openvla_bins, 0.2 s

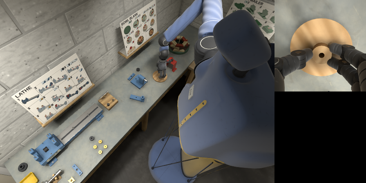R 211 -162 1545, 0 54 84, 26 81 -52, 28, tips 0 -25 176, 15 26 177, -15 24 177. Base. Camera 2106, 0 -54 -84

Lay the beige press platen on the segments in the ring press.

128 123 121 128 128 128 22 128 127 128 128 128 128 128 129 128 128 128 128
